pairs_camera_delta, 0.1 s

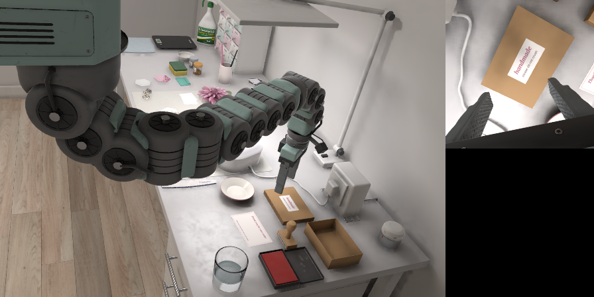R 193 103 1295, -14 82 55, -51 42 -75, 84. Base. Camera 851, 14 -82 -56

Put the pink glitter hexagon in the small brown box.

position x=+0 y=+0 z=+0 rotation rx=+0.0 ry=+0.0 rz=+0.0 | base forward=-4 left=+2 turn_left=+0.0
